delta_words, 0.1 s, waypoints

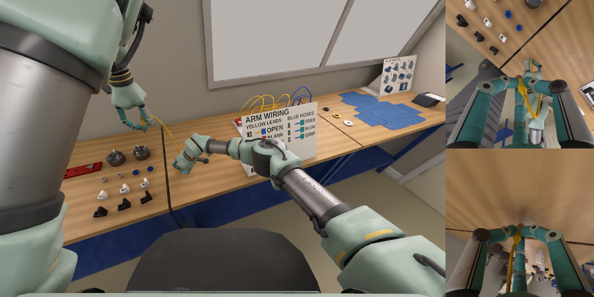R -210 610 451, -46 87 18, -39 -1 -92, 7, tips 0 -13 144, 8 5 143, -10 6 143. L -279 321 419, 0 100 0, -11 0 99, 7, tips 0 14 144, 9 -5 143, -10 -5 143. Base. Head 0 46. Camera 643, 0 72 69, 100 0 0

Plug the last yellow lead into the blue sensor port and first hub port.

R right 1 up 1 near 1 tipaway 0 open 13t500524484i473484476m528482475 L right 1 open 13t500475483i473519474m526518478 B500501500 E502501
